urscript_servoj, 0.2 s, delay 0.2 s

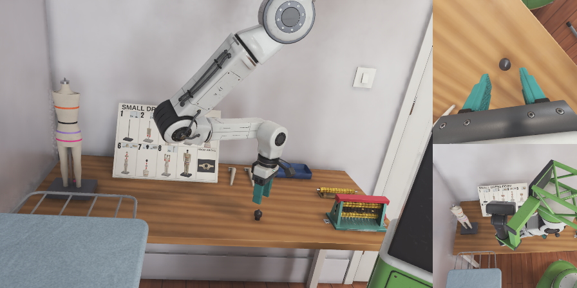R joints -35 44 140 120 -26 -84 -111, 378 -170 94, 1 0 -100, 0 100 0, 52. Torso joints 571. Base. Camera -2 776 683, 48 -79 -38, -82 -56 10
servoj([-0.6050, 0.7688, 2.4426, 2.0973, -0.4586, -1.4716, -1.9417])
rq_move(115)
set_torso([0.571])
set_base([0.000, 0.000, 0.0000])

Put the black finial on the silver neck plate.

servoj([-0.6048, 0.7503, 2.4675, 2.0141, -0.4391, -1.4022, -1.9278])
